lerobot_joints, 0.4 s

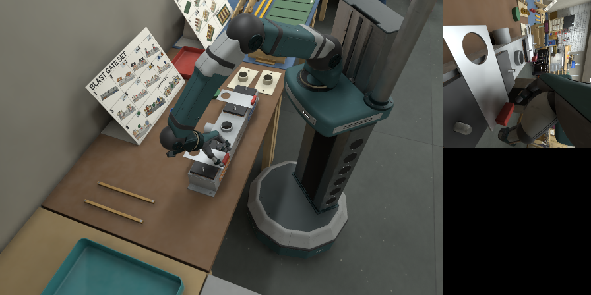R joints -9 54 87 89 127, 440 80 927, -46 41 -79, -66 -75 -1, 39, tips 15 10 124, 15 84 126, 7 44 74. Torso joints 705. Base. Camera 646 722 1801, -18 -60 -78, -94 35 -4
{"j1.pos": -9.3, "j2.pos": 54.3, "j3.pos": 87.2, "j4.pos": 89.2, "j5.pos": 127.4, "grip.pos": 40, "thumb_x.pos": 15.0, "thumb_y.pos": 9.8, "thumb_z.pos": 124.2, "index_x.pos": 15.0, "index_y.pos": 83.5, "index_z.pos": 125.7, "middle_x.pos": 6.5, "middle_y.pos": 43.6, "middle_z.pos": 74.1, "t1.pos": 705.0, "forward.pos": 0.0, "left.pos": 0.0, "turn_left.pos": 0.0}

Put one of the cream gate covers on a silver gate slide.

{"j1.pos": -0.2, "j2.pos": 39.5, "j3.pos": 100.9, "j4.pos": 80.3, "j5.pos": 110.2, "grip.pos": 40, "thumb_x.pos": 14.9, "thumb_y.pos": 10.0, "thumb_z.pos": 124.2, "index_x.pos": 15.0, "index_y.pos": 84.6, "index_z.pos": 125.7, "middle_x.pos": 6.5, "middle_y.pos": 43.5, "middle_z.pos": 73.6, "t1.pos": 705.0, "forward.pos": 0.0, "left.pos": 0.0, "turn_left.pos": 0.0}
